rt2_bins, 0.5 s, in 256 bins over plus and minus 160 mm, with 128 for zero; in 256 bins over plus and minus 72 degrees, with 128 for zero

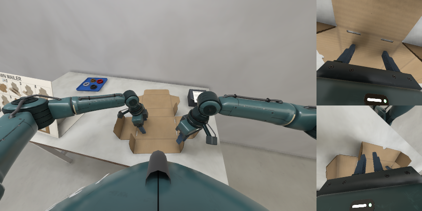R 328 -101 102, -8 26 -96, -52 81 26, 21. L 463 81 16, 0 -20 -98, 100 1 0, 79. Base. Head 0 45. Camera 108 0 529, 71 0 -70, 0 -100 0

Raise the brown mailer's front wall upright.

0 91 175 123 110 120 207 162 128 128 128 128 128 128 71 128 128 128 128 128
